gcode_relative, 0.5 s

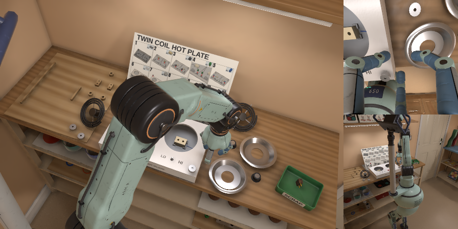R 381 -207 104, 0 0 -100, -57 -82 0, 43, tips 0 -30 146, 26 15 146, -25 15 147. Base. Camera -177 -218 1030, 57 17 -80, 35 -94 5

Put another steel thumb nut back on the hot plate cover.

G91 G1 X46.9 Y-34.0 Z-21.3 A0.0 B0.0 C51.3 S43.8
